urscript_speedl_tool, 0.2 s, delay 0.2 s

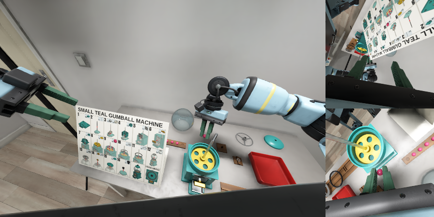R 182 398 272, -11 91 -41, -72 20 66, 15. L -264 203 222, 65 74 17, -25 0 97, 59. Base. Camera 574, 0 67 74, 100 0 0

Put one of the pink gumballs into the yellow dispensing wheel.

speedl(in_tool([0.019, -0.041, 0.006, 0.05, 0.28, 0.57]), a=5) # right
rq_move(234) # right
speedl(in_tool([0.000, 0.000, 0.000, 0.00, 0.00, 0.00]), a=5) # left
rq_move(118) # left
set_base([0.000, 0.000, 0.00])
